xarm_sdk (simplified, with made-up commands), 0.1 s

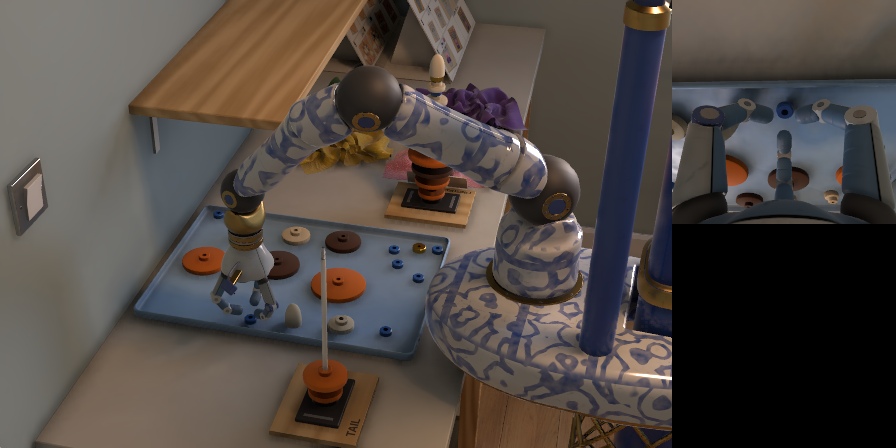R 542 86 26, 0 0 -100, 89 -46 0, 27, tips 0 -21 133, 19 11 132, -18 11 132. Base. Camera -99 1492 1184, 27 -80 -54, -95 -32 -1
arm.set_servo_cartesian([541.9, 86.2, 25.9, -179.8, 0.1, 62.6])
arm.set_gripper_position(160)
arm.move_thumb(0.0, -21.5, 132.6)
arm.move_index(18.5, 10.9, 132.4)
arm.move_middle(-18.1, 10.8, 132.4)
base.move(0.0, 0.0, 0.0)

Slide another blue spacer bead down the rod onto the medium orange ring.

arm.set_servo_cartesian([541.9, 86.3, 20.7, -179.8, 0.1, 62.6])
arm.set_gripper_position(159)
arm.move_thumb(0.0, -21.4, 132.5)
arm.move_index(18.4, 10.9, 132.5)
arm.move_middle(-18.0, 10.8, 132.4)
base.move(0.2, 0.0, 0.0)
